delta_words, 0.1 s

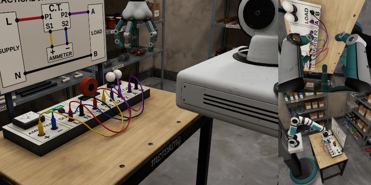R -8 211 1002, 0 100 0, 18 0 -98, 103, tips 0 -60 147, 56 -19 147, 35 48 147, -35 48 147, -56 -18 147. Base. Camera 1267, 0 36 93, 100 1 0

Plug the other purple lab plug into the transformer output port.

R right 3 up 2 near 3 tipaway 0 open 4t500499500i502499500m501502500r499502500l498500500 B500500500
